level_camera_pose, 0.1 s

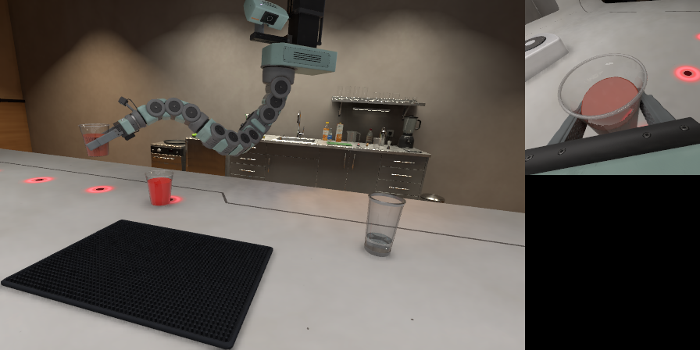R -591 157 911, -73 50 -46, -53 0 85, 75. Base. Camera 1262, 1 25 97, 100 -6 0
R352539478427550454447500585075 B500500500

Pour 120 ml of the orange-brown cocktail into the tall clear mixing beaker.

R358539473429550451443500582073
